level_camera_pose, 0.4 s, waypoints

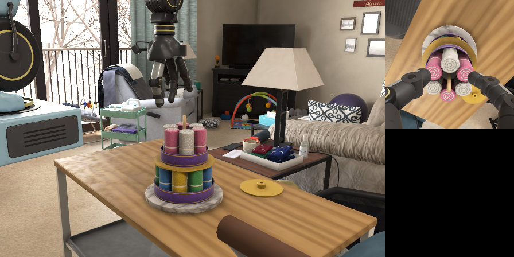R -78 164 1037, 1 100 0, 33 0 94, 56, tips 0 -41 176, 30 125 157, 0 38 178, -30 125 157. Camera 473, 0 24 97, 100 -1 0
R480541509501600500533500594056t500500500i500500500m500500500r500500500

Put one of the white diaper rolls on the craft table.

R480546510500600500533500594056m500501500
